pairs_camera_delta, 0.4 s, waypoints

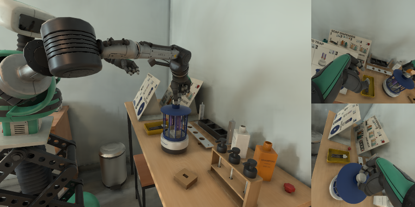R 91 -11 690, -1 95 31, 27 -30 91, 21, tips 14 30 123, 24 67 125, 6 65 123, -10 43 56, -22 42 51. L -122 -173 898, 52 78 -35, -75 21 -63, 17, tips 15 -25 124, 16 -69 125, 7 -43 74, -10 -40 66, -22 -39 60. Camera 442, 0 -95 -31

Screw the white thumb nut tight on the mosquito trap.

R: position x=+2 y=+5 z=+2 rotation rx=-0.4 ry=+17.2 rz=+5.7 grip=-14 thumb thumb_x=+3 thumb_y=+23 thumb_z=-9 index index_x=-2 index_y=-11 index_z=-3 middle middle_x=+0 middle_y=-8 middle_z=-3 ring ring_x=+0 ring_y=+1 ring_z=+0 little little_x=+0 little_y=+0 little_z=+0 | L: position x=+2 y=+0 z=+1 rotation rx=+0.0 ry=+0.0 rz=+0.1 grip=-1 thumb thumb_x=+0 thumb_y=-1 thumb_z=+0 index index_x=+0 index_y=+0 index_z=+0 middle middle_x=-1 middle_y=+0 middle_z=+0 ring ring_x=+0 ring_y=+0 ring_z=-1 little little_x=+0 little_y=+1 little_z=-1
